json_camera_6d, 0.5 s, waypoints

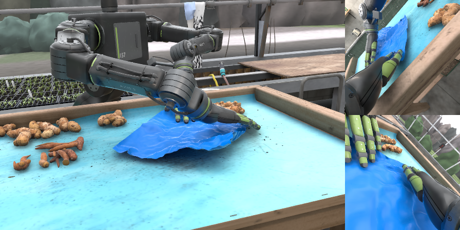R 123 77 756, 19 90 40, 80 -38 47, 29, tips 56 104 74, 27 142 98, 5 154 101, -17 143 99, -40 123 85. L 28 9 941, 6 96 26, 0 -26 97, 30, tips 55 -104 74, 26 -142 98, 4 -156 100, -17 -144 99, -39 -123 85. Camera 1181, -5 -95 -31
{"right": {"position": [0.123, 0.077, 0.756], "rotation": [-0.569, -0.228, 0.790, 0.799, -0.379, 0.466], "gripper": 0.029, "thumb": [0.056, 0.104, 0.074], "index": [0.027, 0.142, 0.098], "middle": [0.005, 0.154, 0.101], "ring": [-0.017, 0.143, 0.099], "little": [-0.040, 0.123, 0.085]}, "left": {"position": [0.028, 0.009, 0.941], "rotation": [-0.998, 0.053, 0.016, 0.002, -0.258, 0.966], "gripper": 0.030, "thumb": [0.055, -0.104, 0.074], "index": [0.026, -0.142, 0.098], "middle": [0.004, -0.156, 0.100], "ring": [-0.017, -0.144, 0.099], "little": [-0.039, -0.123, 0.085]}}

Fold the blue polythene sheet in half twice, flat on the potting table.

{"right": {"position": [0.123, 0.080, 0.756], "rotation": [-0.565, -0.227, 0.793, 0.803, -0.372, 0.465], "gripper": 0.029, "thumb": [0.056, 0.104, 0.074], "index": [0.026, 0.142, 0.099], "middle": [0.005, 0.154, 0.102], "ring": [-0.018, 0.142, 0.101], "little": [-0.040, 0.123, 0.085]}, "left": {"position": [0.028, 0.010, 0.942], "rotation": [-0.999, 0.051, 0.017, 0.002, -0.271, 0.963], "gripper": 0.029, "thumb": [0.055, -0.103, 0.075], "index": [0.027, -0.141, 0.100], "middle": [0.004, -0.154, 0.102], "ring": [-0.018, -0.143, 0.099], "little": [-0.039, -0.122, 0.086]}}
